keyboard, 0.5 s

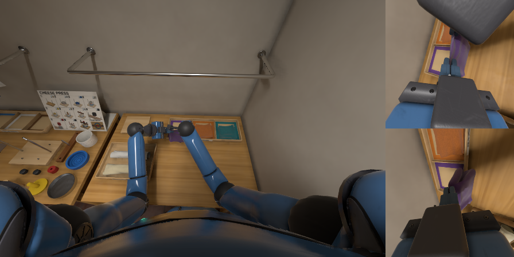R -38 653 472, -4 82 57, 5 58 -82, 3. L -135 650 465, 63 64 45, 6 54 -84, 6. Base. Camera 832, 0 80 59, 100 0 0

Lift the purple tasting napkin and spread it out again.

R> a3 r15 x3 L> d2 r3 w7 k11 e3 l7 x3
